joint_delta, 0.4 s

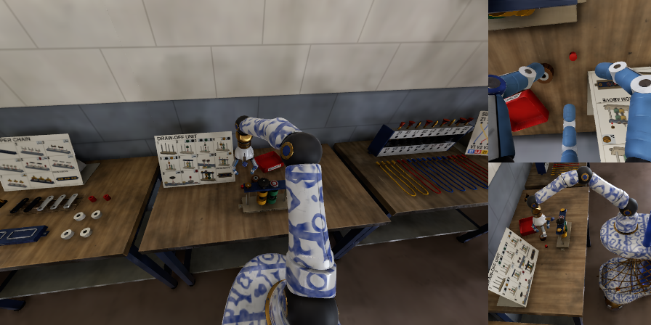R joints 8 44 30 73 -22 69 -34, 606 98 1032, -2 0 -100, 54 84 -1, 70, tips 0 -43 146, 37 22 146, -37 21 146. Torso joints 592. Base. Camera 23 145 1622, 73 -6 -68, -8 -100 0

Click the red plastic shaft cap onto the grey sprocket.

R490524502487484488468501t500501500i499500500m500501500 B500500500
